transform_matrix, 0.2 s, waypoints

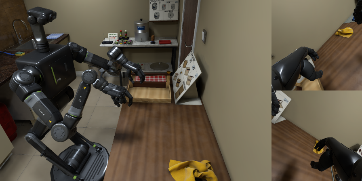R 522 -121 264, 26 3 -96, 96 10 26, 45, tips 15 17 124, 24 77 125, 6 77 125, -10 40 66, -21 39 59. L 521 119 263, 25 -2 -97, -96 10 -25, 45, tips 15 -17 124, 24 -77 125, 6 -77 125, -10 -40 66, -21 -39 60. Base. Camera 833 -832 833, -27 80 -54, 95 30 -4
right matrix: -0.110 0.959 0.262 0.522 0.994 0.105 0.033 -0.121 0.004 0.264 -0.965 0.264; gripper: 0.045; thumb: 0.015 0.017 0.124; index: 0.024 0.077 0.125; middle: 0.006 0.077 0.125; ring: -0.010 0.040 0.066; little: -0.021 0.039 0.059
left matrix: -0.104 -0.962 0.253 0.521 -0.995 0.102 -0.020 0.119 -0.007 -0.254 -0.967 0.263; gripper: 0.045; thumb: 0.015 -0.017 0.124; index: 0.024 -0.077 0.125; middle: 0.006 -0.077 0.125; ring: -0.010 -0.040 0.066; little: -0.021 -0.039 0.060
base: 0.000 0.000 0.000

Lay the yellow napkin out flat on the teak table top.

right matrix: -0.110 0.958 0.264 0.520 0.994 0.106 0.029 -0.118 0.000 0.266 -0.964 0.265; thumb: 0.015 0.016 0.124; index: 0.024 0.076 0.125; ring: -0.010 0.041 0.066
left matrix: -0.104 -0.961 0.255 0.519 -0.995 0.101 -0.023 0.122 -0.003 -0.256 -0.967 0.264; little: -0.022 -0.040 0.059
base: 0.004 -0.004 0.000
